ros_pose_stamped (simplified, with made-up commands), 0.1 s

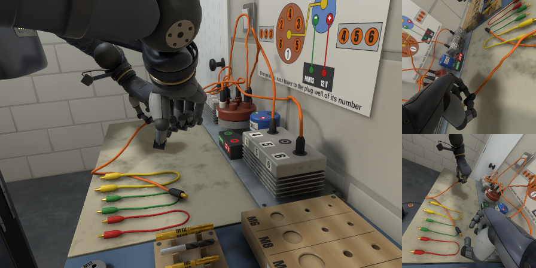R 391 -307 145, -16 6 -98, 34 94 0, 12, tips 17 28 106, 17 66 108, 7 43 74, -10 40 66, -21 39 60. L 374 54 66, 17 17 -97, -69 72 0, 3, tips 19 -33 107, 18 -58 108, 7 -45 63, -10 -43 56, -22 -42 51. Base. Camera 372 -721 321, 18 91 -37, 98 -21 -6
right_pose: {position: {x: 0.3914, y: -0.3070, z: 0.1452}, orientation: {x: -0.173, y: -0.981, z: -0.015, w: 0.087}}
right_gripper: {position: 0.0118}
right_thumb: {thumb_x: 0.0170, thumb_y: 0.0279, thumb_z: 0.1063}
right_index: {index_x: 0.0173, index_y: 0.0660, index_z: 0.1078}
right_middle: {middle_x: 0.0065, middle_y: 0.0434, middle_z: 0.0742}
right_ring: {ring_x: -0.0098, ring_y: 0.0397, ring_z: 0.0664}
right_little: {little_x: -0.0210, little_y: 0.0391, little_z: 0.0596}
left_pose: {position: {x: 0.3740, y: 0.0544, z: 0.0664}, orientation: {x: -0.370, y: 0.921, z: 0.045, w: 0.113}}
left_gripper: {position: 0.0033}
left_thumb: {thumb_x: 0.0192, thumb_y: -0.0331, thumb_z: 0.1075}
left_index: {index_x: 0.0184, index_y: -0.0580, index_z: 0.1085}
left_middle: {middle_x: 0.0068, middle_y: -0.0448, middle_z: 0.0627}
left_ring: {ring_x: -0.0101, ring_y: -0.0430, ring_z: 0.0559}
left_little: {little_x: -0.0219, little_y: -0.0419, little_z: 0.0506}
base: {forward: 0.0000, left: 0.0000, turn_left: 0.000}

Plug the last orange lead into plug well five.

right_pose: {position: {x: 0.3914, y: -0.3070, z: 0.1449}, orientation: {x: -0.173, y: -0.981, z: -0.015, w: 0.087}}
right_gripper: {position: 0.0119}
right_thumb: {thumb_x: 0.0170, thumb_y: 0.0278, thumb_z: 0.1064}
right_index: {index_x: 0.0170, index_y: 0.0657, index_z: 0.1077}
right_middle: {middle_x: 0.0065, middle_y: 0.0437, middle_z: 0.0742}
right_ring: {ring_x: -0.0099, ring_y: 0.0404, ring_z: 0.0668}
right_little: {little_x: -0.0208, little_y: 0.0390, little_z: 0.0597}
left_pose: {position: {x: 0.3648, y: 0.0919, z: 0.0483}, orientation: {x: -0.433, y: 0.892, z: 0.055, w: 0.115}}
left_gripper: {position: 0.0000}
left_thumb: {thumb_x: 0.0192, thumb_y: -0.0561, thumb_z: 0.0905}
left_index: {index_x: 0.0234, index_y: -0.0360, index_z: 0.0935}
left_middle: {middle_x: 0.0068, middle_y: -0.0448, middle_z: 0.0626}
left_ring: {ring_x: -0.0102, ring_y: -0.0433, ring_z: 0.0558}
left_little: {little_x: -0.0214, little_y: -0.0414, little_z: 0.0509}
